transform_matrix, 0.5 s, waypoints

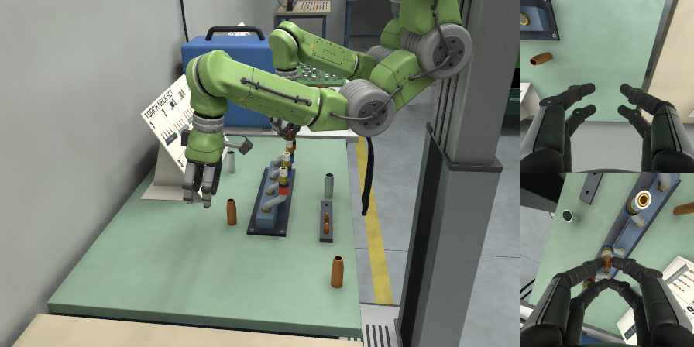R 324 -85 185, -1 0 -100, 86 51 0, 5, tips 18 -10 146, 18 11 146, -18 7 146, -18 -3 146. L 469 306 199, 17 0 -99, 0 100 0, 34, tips 18 25 147, 18 -25 146, -18 -25 146, -18 25 146. Base. Camera 230 1089 652, 13 -88 -45, -99 -13 -3
right matrix: -0.508 0.861 -0.005 0.324 0.861 0.508 0.003 -0.085 0.005 -0.003 -1.000 0.185; gripper: 0.005; thumb: 0.018 -0.010 0.146; index: 0.018 0.011 0.146; middle: -0.018 0.007 0.146; ring: -0.018 -0.003 0.146
left matrix: -0.986 0.003 0.167 0.469 0.002 1.000 -0.004 0.306 -0.167 -0.004 -0.986 0.199; gripper: 0.034; thumb: 0.018 0.025 0.147; index: 0.018 -0.025 0.146; middle: -0.018 -0.025 0.146; ring: -0.018 0.025 0.146
base: 0.000 0.000 0.000

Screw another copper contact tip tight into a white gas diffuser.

right matrix: -0.012 1.000 0.000 0.316 1.000 0.012 -0.002 -0.087 -0.002 0.000 -1.000 0.186; gripper: 0.000; thumb: 0.018 0.006 0.139; index: 0.018 -0.012 0.134; middle: -0.018 -0.016 0.133; ring: -0.018 0.020 0.133
left matrix: -0.986 0.003 0.167 0.470 0.003 1.000 -0.003 0.305 -0.167 -0.003 -0.986 0.200; thumb: 0.018 0.025 0.146; middle: -0.018 -0.024 0.146; ring: -0.018 0.024 0.146
